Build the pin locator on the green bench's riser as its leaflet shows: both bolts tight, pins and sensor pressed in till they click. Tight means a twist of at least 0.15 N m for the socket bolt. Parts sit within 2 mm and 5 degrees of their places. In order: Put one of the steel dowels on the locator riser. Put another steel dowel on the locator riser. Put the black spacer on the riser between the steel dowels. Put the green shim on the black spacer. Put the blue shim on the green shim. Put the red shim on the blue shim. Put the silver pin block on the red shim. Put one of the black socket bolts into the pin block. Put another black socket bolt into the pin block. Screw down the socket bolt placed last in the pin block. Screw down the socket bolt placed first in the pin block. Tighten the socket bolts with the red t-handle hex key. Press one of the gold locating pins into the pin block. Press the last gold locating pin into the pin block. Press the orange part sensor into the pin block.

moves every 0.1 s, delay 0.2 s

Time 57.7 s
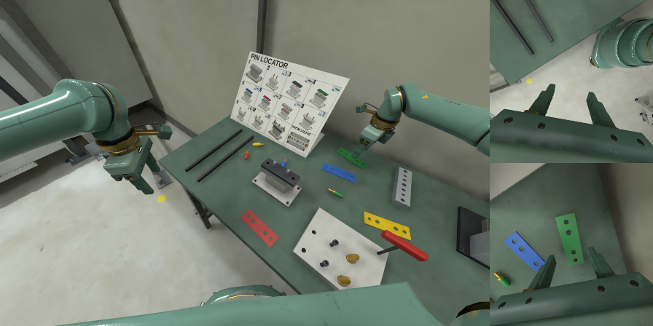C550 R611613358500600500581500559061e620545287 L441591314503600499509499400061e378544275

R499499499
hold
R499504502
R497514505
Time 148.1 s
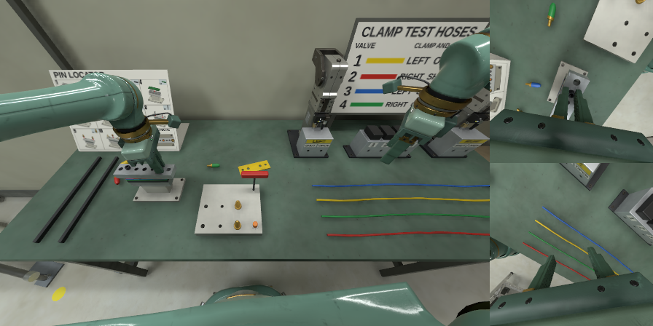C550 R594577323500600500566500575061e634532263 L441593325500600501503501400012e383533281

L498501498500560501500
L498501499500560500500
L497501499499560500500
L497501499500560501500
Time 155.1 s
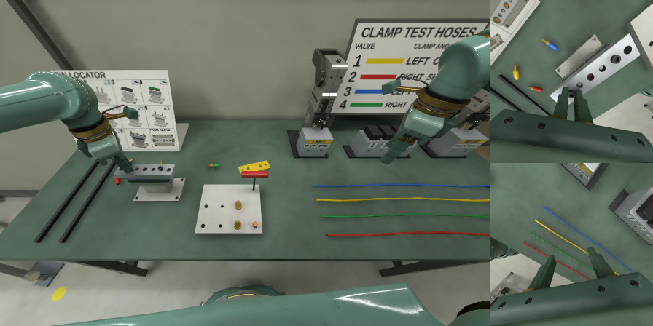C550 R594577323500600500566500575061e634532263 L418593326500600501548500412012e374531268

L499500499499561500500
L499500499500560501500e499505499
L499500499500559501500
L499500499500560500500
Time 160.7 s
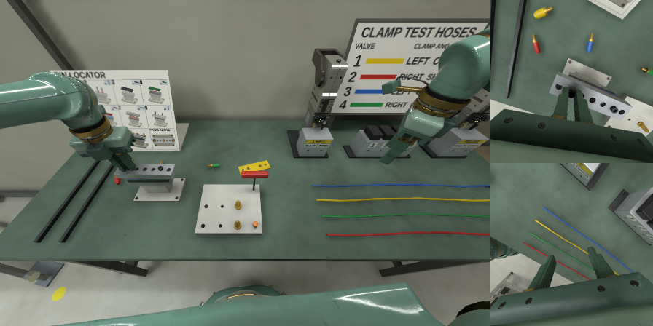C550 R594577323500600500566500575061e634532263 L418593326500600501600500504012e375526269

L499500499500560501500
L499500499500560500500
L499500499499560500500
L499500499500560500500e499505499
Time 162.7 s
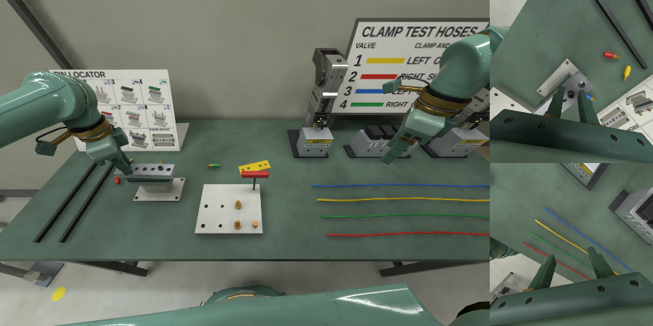C550 R594576323500600500566500575061e634532263 L418593326500600500450500587022e374544268

L500500500500475500500
L500500500500452500500
L500499499500442500500
L500499499500440500500
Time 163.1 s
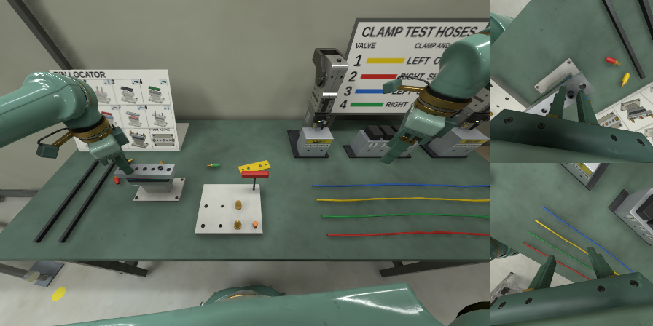C550 R594576323500600500566500575061e634532263 L418593326500600500423500564022e374543268

L500500499500440500500
L500500500501440500500
L500499500501440501500
L500499499500440500500
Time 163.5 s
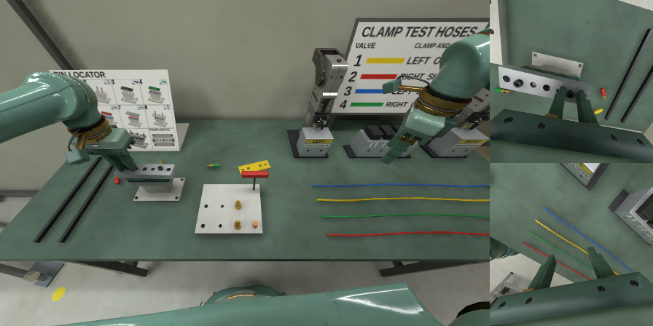C550 R594576323500600500566500575061e634532263 L418593326500600501402500480022e373539268

L501499500500440500500e500488500
L500499500500440500500
L500499500500440500500
L500500499500441500500
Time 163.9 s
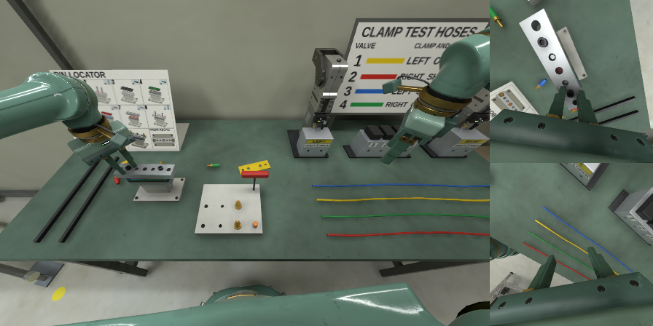C550 R594577323500600500566500575061e634532263 L418593326500600500455500411022e374535268

L500500499500440500500
L500500499501440500500
L500499500501440500500
L500499500500440500500e501488500
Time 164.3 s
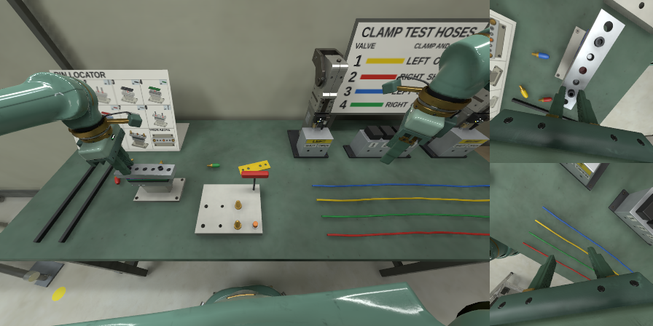C550 R594577323500600500566500575061e634532263 L418593326500600501541501409022e374532268

L500500500500440500500
L500499499500440500500
L501499499500440500500
L501499500500440500500
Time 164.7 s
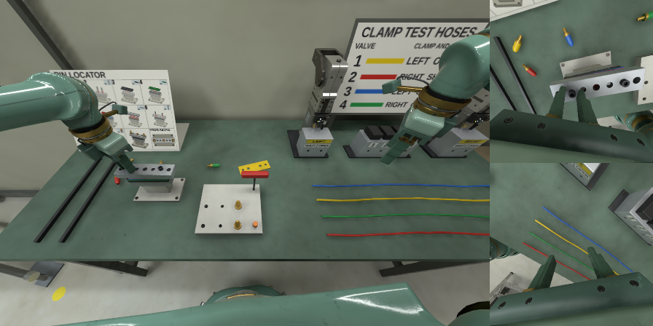C550 R594577323500600500566500575061e634532263 L418593326499600500597501475022e374527268

L500500500501440500500
L500500499501440500500
Re500501500 L500499499500440500500e503487500
L500499500500444499500
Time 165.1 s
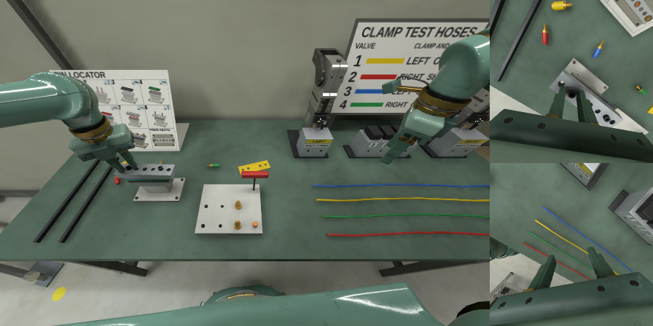C550 R594577323500600500566500575061e634532263 L418593326499600500580500561022e375524269

L500499500501465500500
hold
L500500499500499500500
L500500500
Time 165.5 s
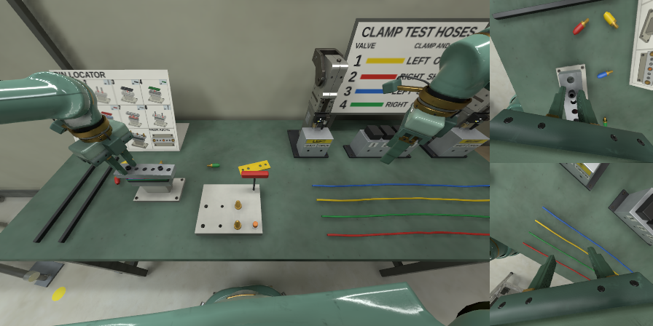C550 R594576323500600500566500575061e634533263 L418593326500600501537500593022e376520269

hold
hold
hold
L500499499500500500478
hold
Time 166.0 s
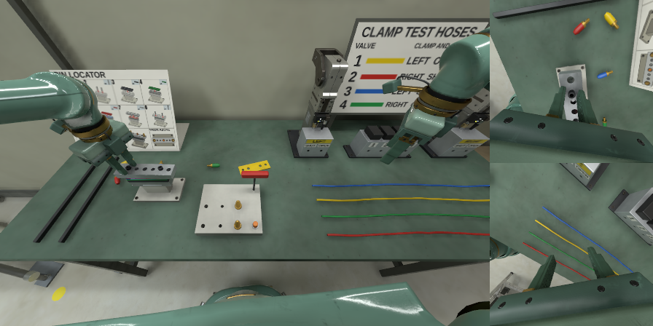C550 R594576323500600500566500575061e634533263 L418593326500600500538500593022e376520269

hold
hold
L499500499500513500500
L499500499500537500500
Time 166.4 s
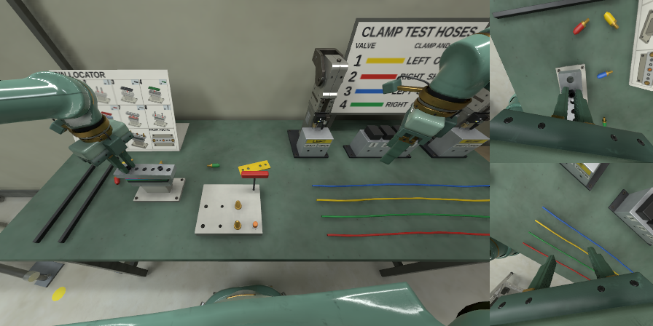C550 R594577323500600500566500575061e634533263 L418593326500600500537500593012e376520269

L499500499500554500500
L499500499500560500500
L499500499500560500500
L499500499500560500500
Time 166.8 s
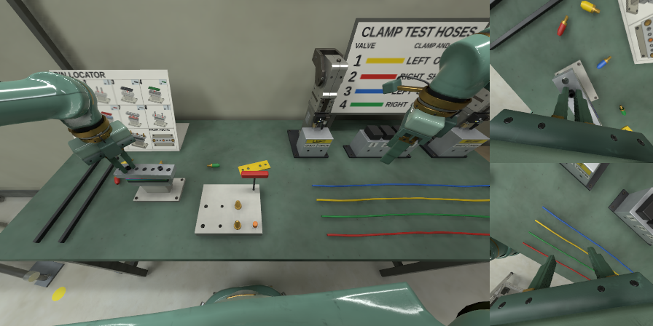C550 R594577323500600500566500575061e634533263 L418593326500600501582500557012e375524268

L499500499499561501500e498507499
L499500499500561501500
L499500499500561501500
L499500499500560500500
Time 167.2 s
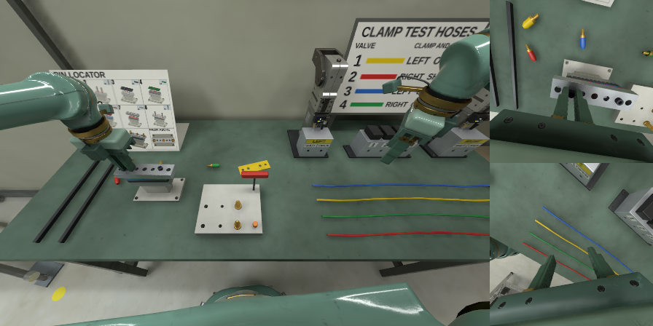C550 R594576323500600500566500575061e634533263 L418593326500600501598500483012e374527268

L499500499499560500500
L499500499500560501500
L499500499500561501500
L499500499500560500500e499506499
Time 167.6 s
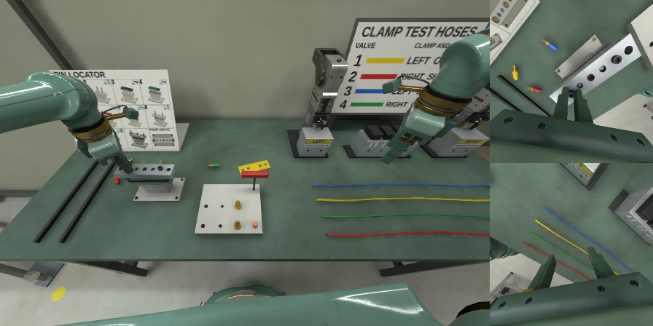C550 R594576323500600500566500575061e634533263 L418593326500600500537500407012e374532268

L499500499500560500500
L499500499500560501500
L499500499500560501500
L499500499500560500500
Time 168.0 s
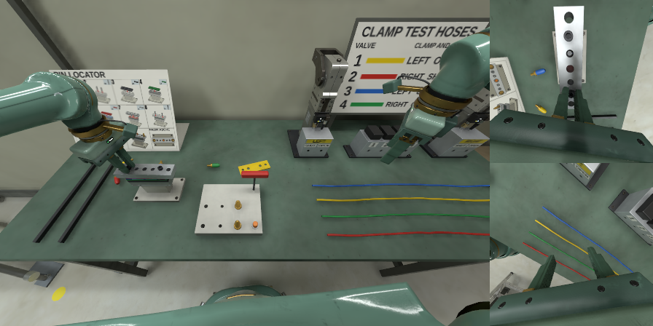C550 R594576323500600500566500575061e634533263 L418593326500600500450501413012e373536268

L499500499499560500500
L499500499499559500500
L499500499500560500500
L499500499500560500500
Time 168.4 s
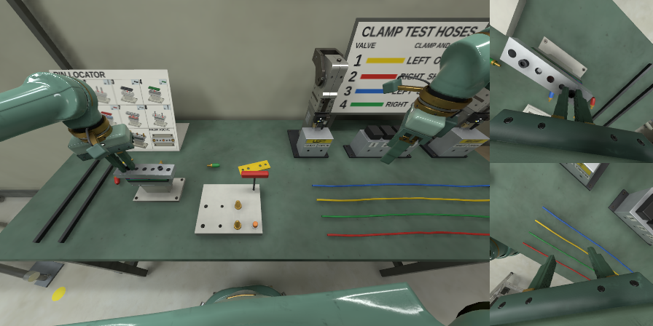C550 R594576323500600500566500575061e634533263 L418593326500600500404500473012e373539268

L499500499500560500500e500506499
L499500499500560501500
L499500499500546501514
L499500499500523500510
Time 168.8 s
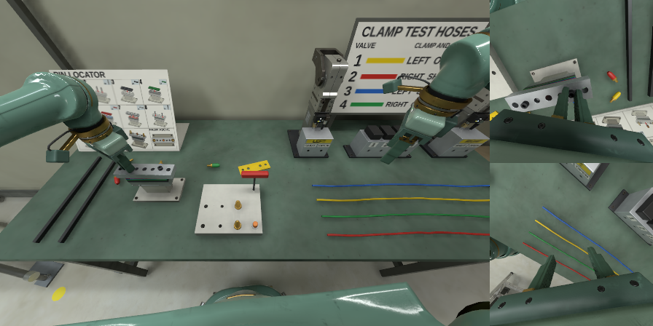C550 R594576323500600500566500575061e634533263 L418593326500600501426500567012e374543268

hold
L499500499
L500500500500486500500
L500500500500463500500
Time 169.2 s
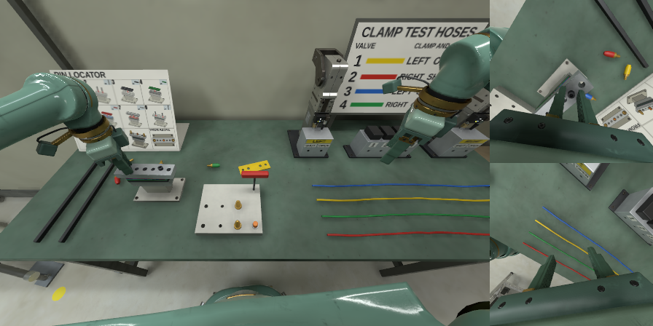C550 R594576323500600500566500575061e634533263 L418593326500600501451499587022e374544268

L500500500500446500500
L500500499500440500500
L500500499500440500500
L500500500500440500500
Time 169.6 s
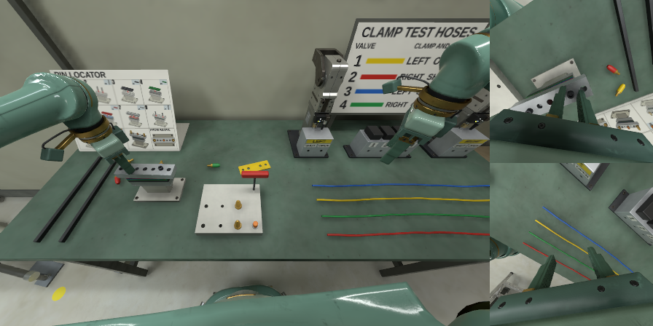C550 R594576323500600500566500575061e634533263 L418593326500600500411500546022e374542268

L500500501501440500500
L500500500501439501500e501488502
L500500499500440500500
L500500500500440500500
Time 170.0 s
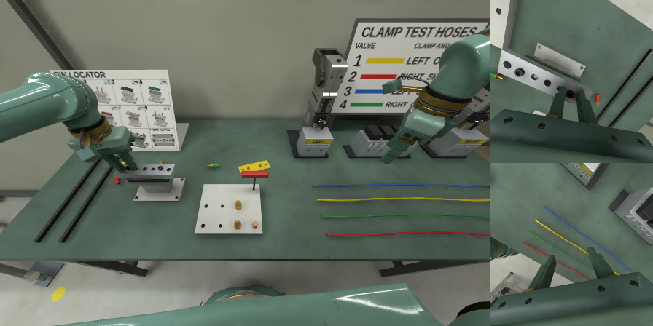C550 R594576323500600500566500575061e634533263 L418593326500600501409500459022e373538268

L500500500500440500500
L501500500500440500500
L500500500500440500500
L499500500500440500500
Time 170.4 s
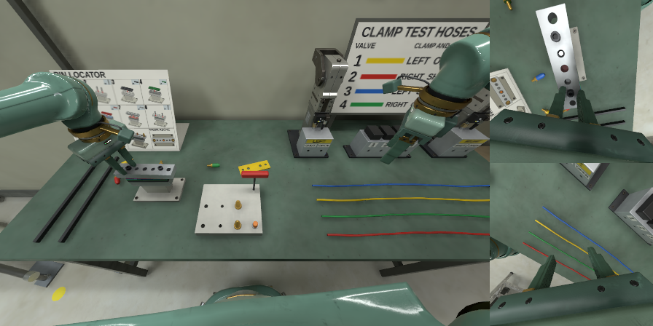C550 R594576323500600500566500575061e634533263 L418593326500600500475500403022e374534268

L499500499500440500500
L500500500501439500500e502487501
L500500500500440500500
L500500500500440500500
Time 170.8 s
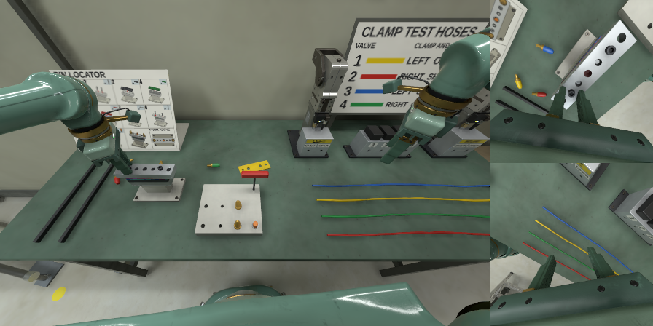C550 R594576323500600500566500575061e634533263 L418593326500600500551500414022e374531268

L501500500500440500500
L501500500501440500500
L500500500500440500500
L500500500500440500500
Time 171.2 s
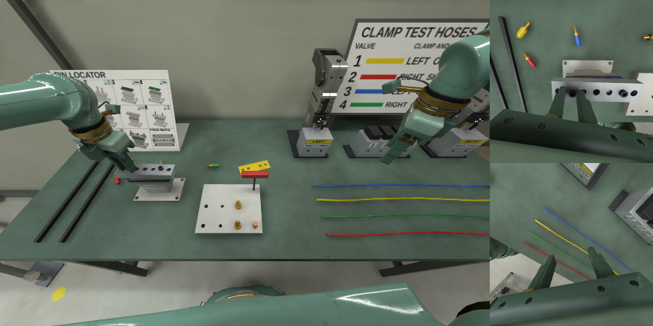C550 R594577323500600500566500575061e634533263 L418593326500600500600500498022e375526269

L500500500500440500500
L500500500501440500500
L499500500501453500500
L499500499500477500500
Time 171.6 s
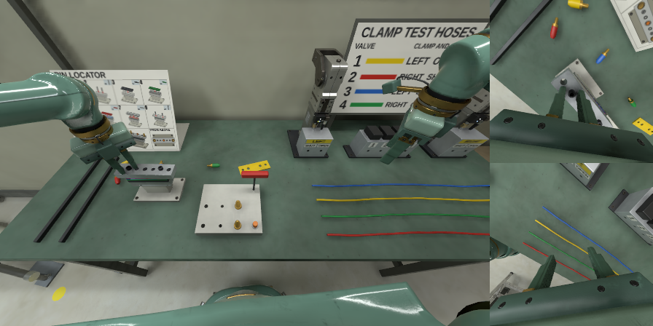C550 R594577323500600500566500575061e634533263 L418593326500600500564500576022e376522269

hold
hold
L500500500500501500478
hold
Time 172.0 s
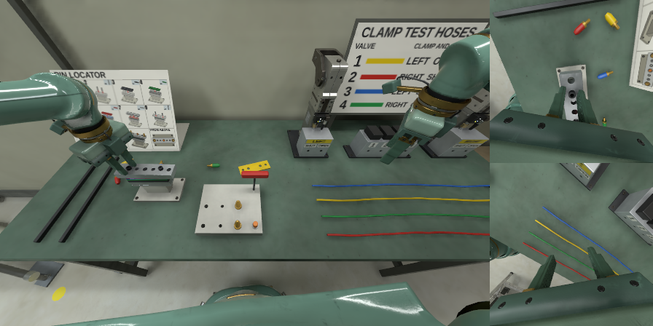C550 R594577323500600500566500575061e634533263 L418593326500600500537500593022e376521269

L500500500500500500500
hold
L500500498500504500500e501497500
L500500499500525500500
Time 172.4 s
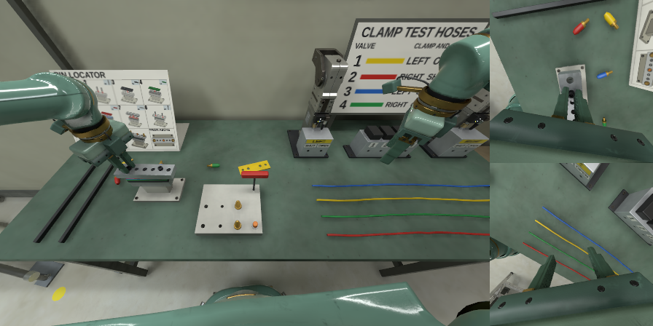C550 R594577323500600500566500575061e634533263 L418593326500600500537500593012e376521269

L500500498500548500500
L500500498500558500500
L500500498499560500500
L499500498499561501500
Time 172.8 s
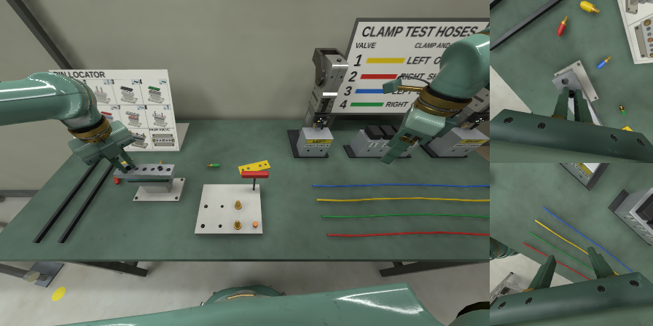C550 R594576323500600500566500575061e634533263 L418593326500600501582499557012e375523268

L499500498499561501500
L499500498499560500500
L499501498499560500500
L499501498500561500500e500507501
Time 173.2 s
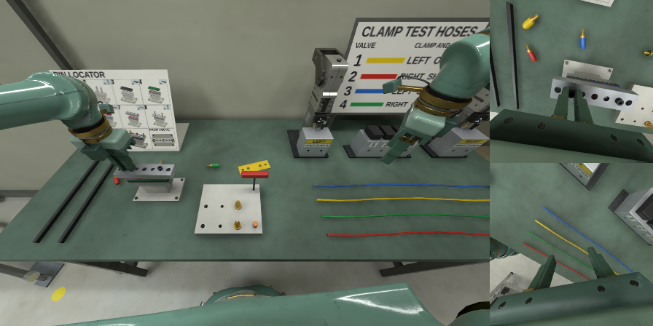C550 R594576323500600500566500575061e634533263 L418593326500600501598500483012e374527268

L499501498500561501500
L499501498500561501500
L498501498499561501500
L498501498499560500500
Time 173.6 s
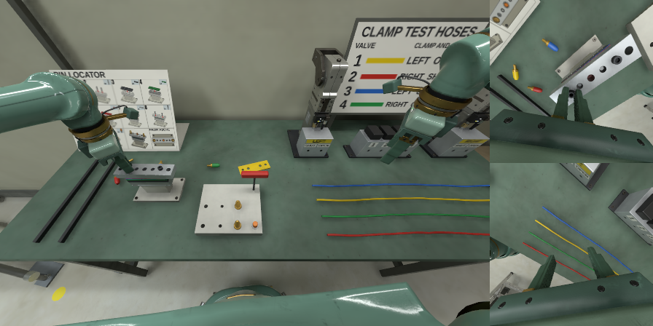C550 R594576323500600500566500575061e634533263 L418593326500600501548501412012e374530268

L498501499499560500500
L498501499500561500500
L498501499500561501500
L498501499500560501500
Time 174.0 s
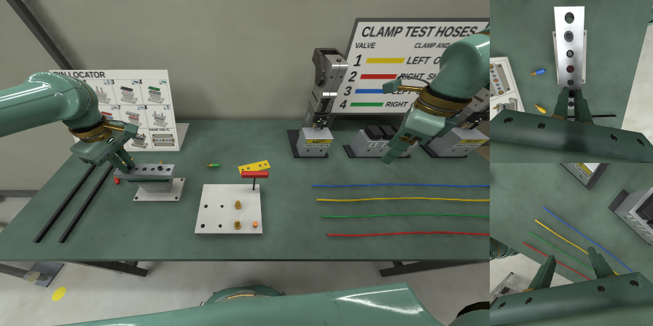C550 R594576323500600500566500575061e634533263 L418593326500600500461500408012e373535268

L498501499500560500500e501506501
L498501499499561500500
L499501499500561501500
L499501499500561501500
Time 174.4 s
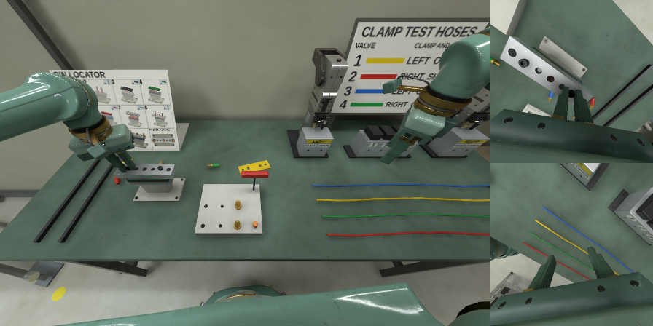C550 R594576323500600500566500575061e634533263 L418593326500600500401500483013e373539268

L499501499499561500500
L499501499499561500500
L499501499500557500500
L499501499500536500500
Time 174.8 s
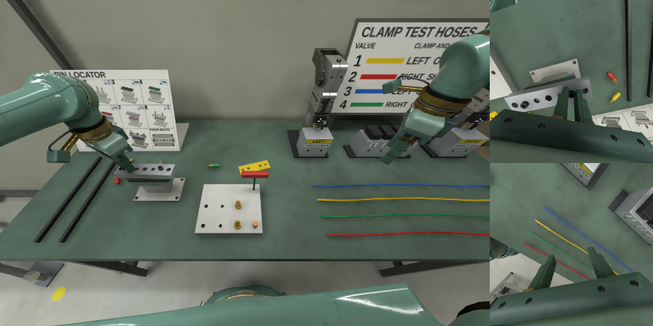C550 R594576323500600500566500575061e634533263 L418593326500600500419500558012e374542268

L499501499500514500500
hold
hold
L500501499499500500515
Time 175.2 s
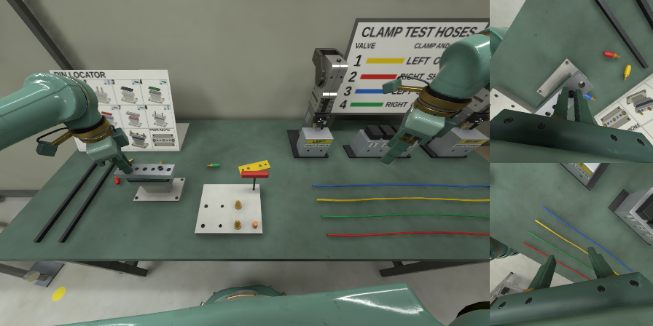C550 R594576323500600500566500575061e634533263 L418593326500600501450499587012e374545268

hold
hold
L500501499
hold
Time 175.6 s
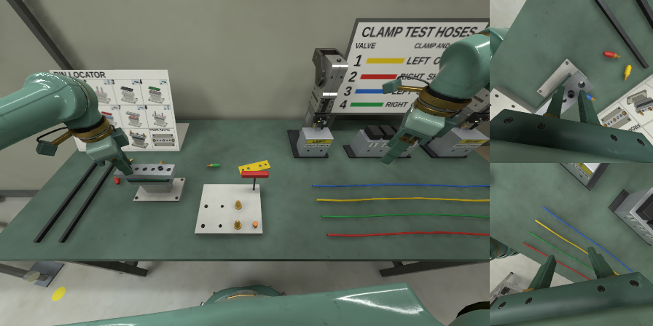C550 R594576323500600500566500575061e634533263 L418593326500600500450500587027e374545268

hold
L501489499500499500500
L505479499500496500513
L521479499500483500500
L538488499500469500500
L550497499500459500500
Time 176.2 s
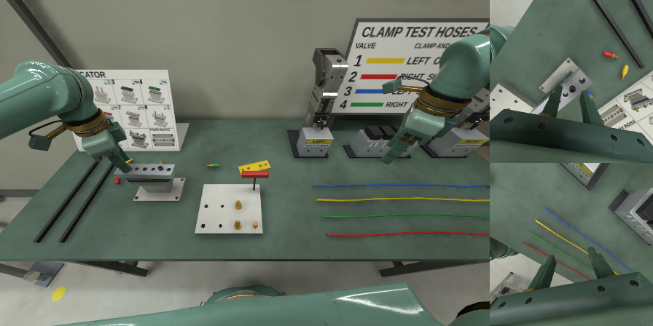C550 R594576323500600500566500575061e634533263 L420588326500600500445500584040e374542269

L556502498500454500500e524484530
L558504498500452500500
L558504498501451500500
L558505498501451500500
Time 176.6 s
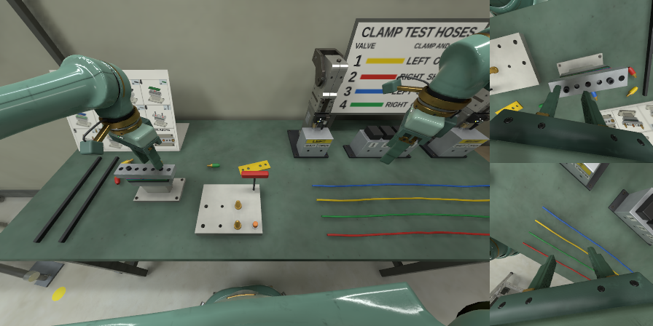C550 R594577323500600500566500575061e634533263 L442587325500600500407500537040e382537279

L558504498501451499500
L559504498500450499500
L559504497500451499500
L558504498501451499500
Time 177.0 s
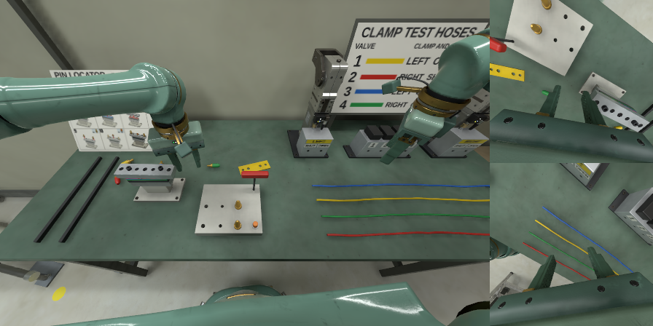C550 R594577323500600500566500575061e634533263 L467589324499600500406499465040e398530293

L558504498501451499500
L557504498501453499500
L553503498500456499500
L542502499500465499500
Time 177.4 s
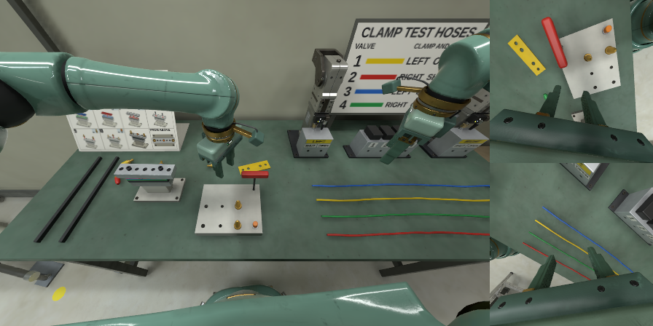C550 R594577323500600500566500575061e634533263 L494592322499600500461500408040e426521302

L529501499501476499500
L514501499501488499500
hold
hold
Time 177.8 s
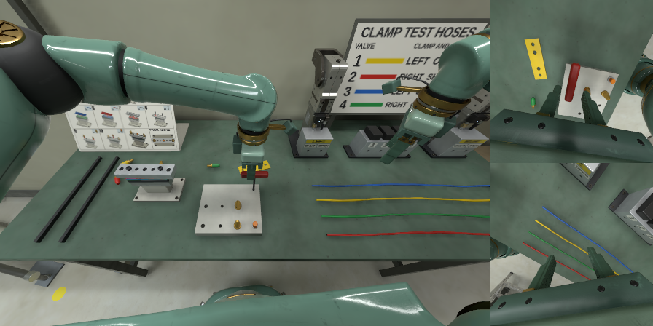C550 R594577323500600500566500575061e634533263 L507593321499600500497500400040e439519303

L500499500
L500501500
L501510500
L501519501
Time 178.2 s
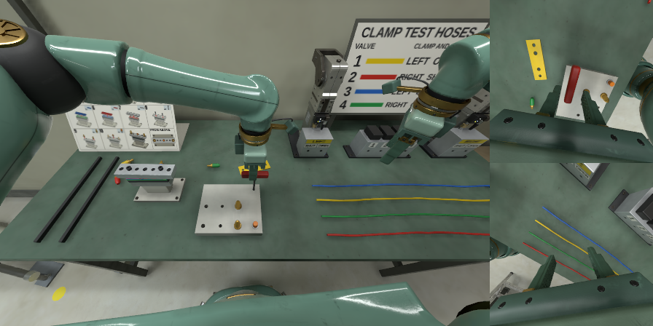C550 R594577323500600500566500575061e634533263 L508593321500600501498501400040e440519303

L500526500e504514503
L500527500e504515503
L500526499e503517503
L500522499e502515502
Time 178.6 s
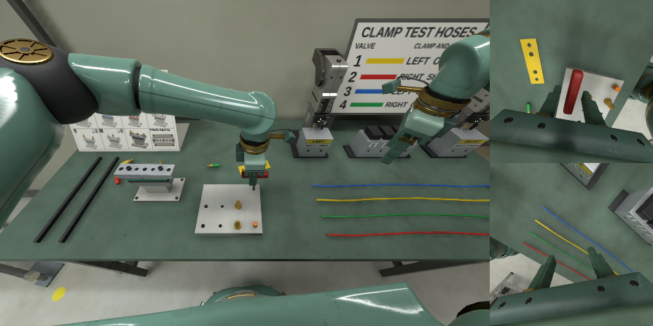C550 R594576323500600500566500575061e634533263 L508603322500600500498500400040e441524304

L500512500e502508501
Le500502500
R500500499 L499500499
L499499499500500500460
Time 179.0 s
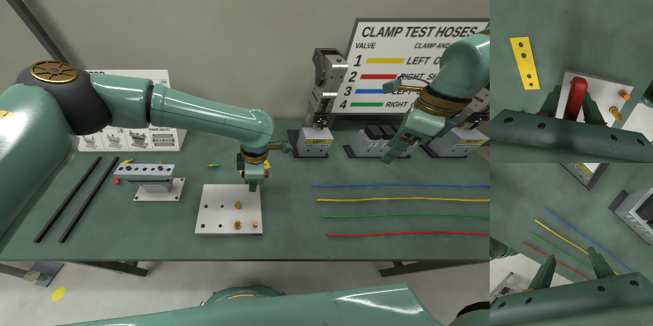C550 R594576323500600500566500575061e634533263 L508609322500600500498500400040e442528305

hold
hold
hold
hold
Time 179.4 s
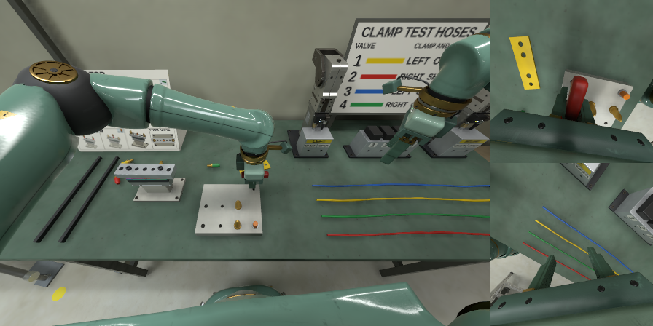C550 R594577323500600500566500575061e634533263 L508609322500600500498500400016e442529305

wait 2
L500488500
L499475500
L489467499500501500500
L478465500500503500500
L462471500499505500500
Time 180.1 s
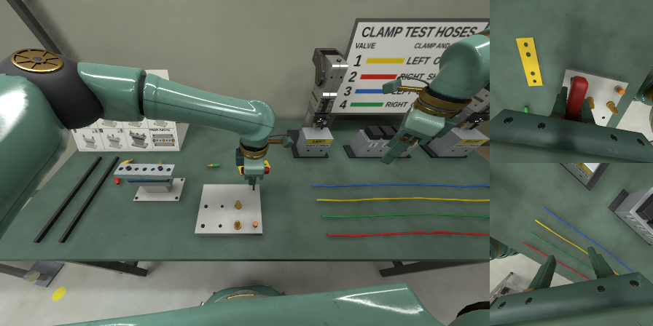C550 R594577323500600500566500575061e634533263 L507602322500600501498501400016e441525304

L450477500499507500500
L444480500499508500500
L444481500499508501500
L444481500499507501500
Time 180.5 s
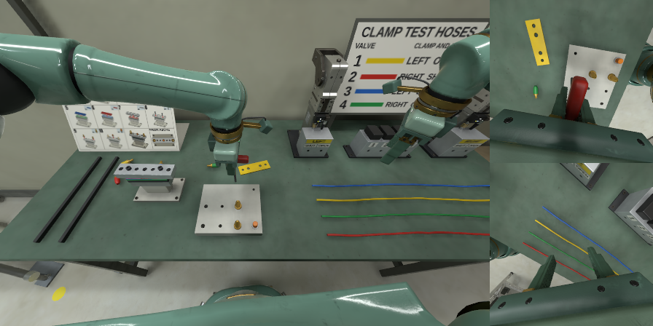C550 R594577323500600500566500575061e634533263 L487589322501600501488501401016e419517300

L444481500500507501500
L444481500500507501500
L444481500499508501500
L446482500499508501500
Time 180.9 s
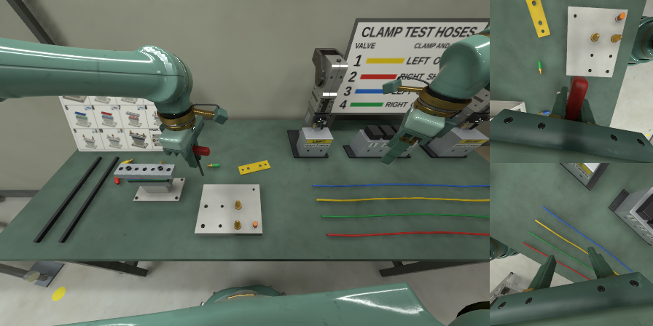C550 R594577323500600500566500575061e634533263 L466582323501600501479501402016e403515293

L451483500500507501500e471498473
L462487500500505501500e479497478
L474491500499503501500
L487496500
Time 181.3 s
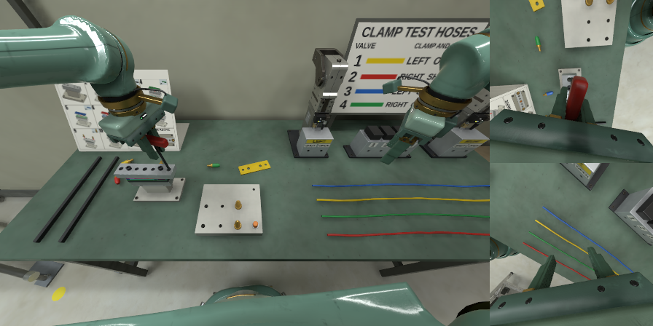C550 R594576323500600500566500575061e634533263 L443574324501600501468501405016e386515279

hold
L499500500
hold
hold
hold
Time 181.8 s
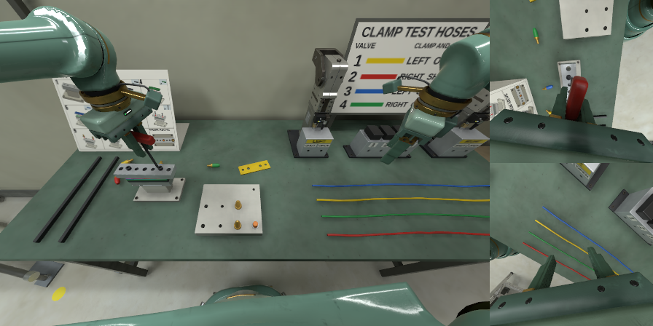C550 R594576323500600500566500575061e634533263 L440573324500600500467500406016e384515277

L499503504
L498506507
L498505505
hold
hold
